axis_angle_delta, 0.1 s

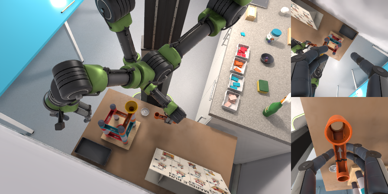R 302 75 892, 3 -18 -98, 97 -23 7, 21, tips 0 -18 144, 12 20 146, -12 20 146. L 525 -325 1468, 3 4 -100, 7 -100 -4, 51, tips 0 35 145, 12 -34 146, -12 -34 147. Base. Camera 736 -95 2065, -45 1 -89, -3 100 3

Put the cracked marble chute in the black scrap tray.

right position: 2.1 -2.1 5.6; rotation: 0.14 -0.02 -0.99 19.2; gripper: 0.6; thumb: 0.0 1.5 -0.6; index: 0.0 -1.5 -0.5; middle: 0.0 -1.4 -0.5
left position: 0.0 0.0 0.0; gripper: 5.2; thumb: 0.0 0.0 0.0; index: 0.0 0.0 0.0; middle: 0.0 0.0 0.0
base: 0.0 0.0 0.0
